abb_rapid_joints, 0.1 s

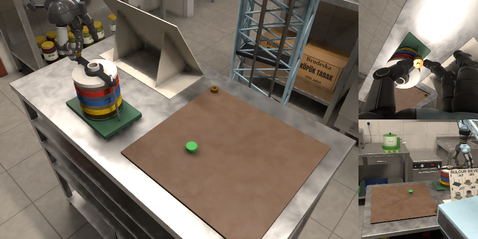R joints 3 59 -40 75 39 60 106, 795 -344 205, -1 0 -100, -90 -43 1, 22, tips 0 -24 176, 30 94 176, 0 22 178, -30 94 176. Torso joints 667. Base. Camera 1326 393 718, -60 -40 -69, -55 84 -1
MoveAbsJ [3.1,58.9,-39.5,75.1,39.0,60.1,105.9], vmax, fine, tool0;
g_MoveTo 22.4;
Set_thumb [0.0,-23.8,175.8];
Set_index [30.3,94.2,176.2];
Set_middle [0.0,21.9,178.2];
Set_ring [-30.3,94.1,175.9];
Set_torso [666.7];
Set_base [0.0,0.0,0.0];

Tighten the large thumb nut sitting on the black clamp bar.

MoveAbsJ [1.2,60.4,-43.9,75.1,43.4,61.9,128.0], vmax, fine, tool0;
g_MoveTo 7.4;
Set_thumb [0.0,-15.3,173.0];
Set_index [30.3,94.0,176.3];
Set_middle [0.0,7.8,173.0];
Set_ring [-30.3,94.1,175.8];
Set_base [0.1,0.0,0.0];
